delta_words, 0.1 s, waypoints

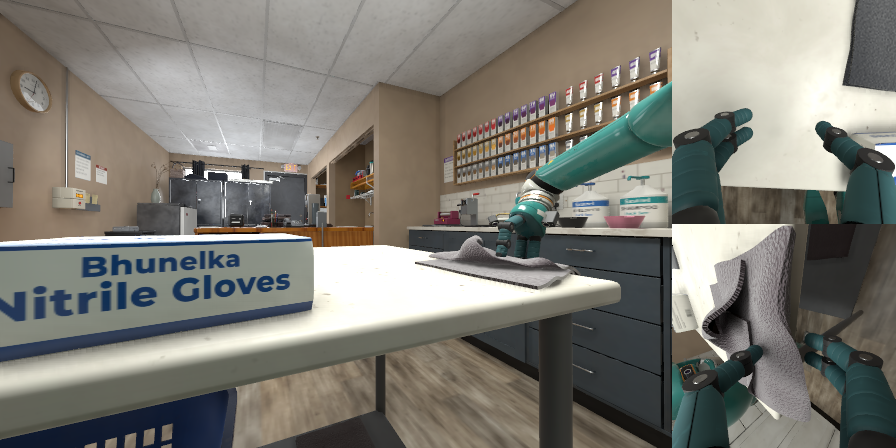R 346 74 450, -60 74 -30, 65 68 35, 46, tips 0 -32 145, 12 31 147, -12 31 146. L -411 -44 199, -10 96 27, 94 0 34, 70, tips 0 44 146, 12 -42 147, -12 -43 147. Head -20 0. Camera 927, 0 0 100, 100 0 0

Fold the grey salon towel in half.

R left 10 up 4 near 5 tipaway 0 close 1t500500500i500500500m500500500 L right 0 tipaway 0 close 1t500500500i500500500m500500500
